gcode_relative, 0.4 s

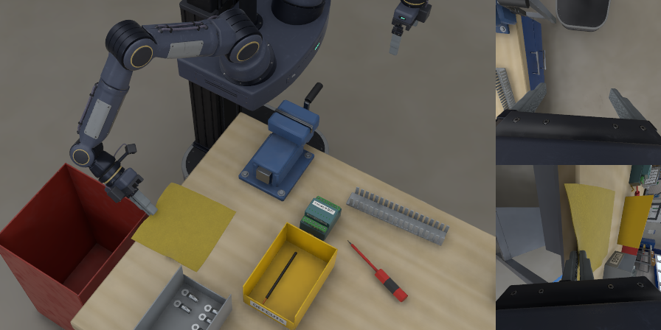R 85 -656 861, 82 -1 -57, 57 9 82, 4. L 445 -7 1127, 0 0 -100, 0 100 0, 110. Camera 791 -1293 2411, -30 47 -83, 85 53 -1

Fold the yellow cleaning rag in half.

T1 G91 G1 X0.7 Y-0.2 Z0.3 A0.0 B0.0 C0.0 S0.0
